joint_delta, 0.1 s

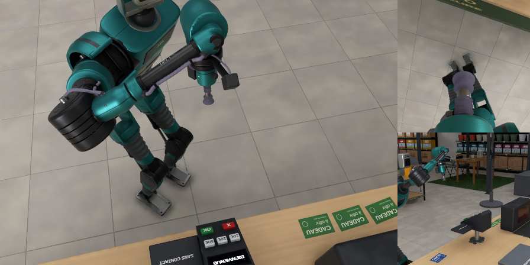R joints 151 44 -91 93 -72 114 -116, 378 -175 1219, 18 -13 -97, -25 -96 8, 40. Torso joints 430. Camera 609 -575 1795, -30 46 -83, 84 54 0

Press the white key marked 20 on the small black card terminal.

R479544481505420477474500
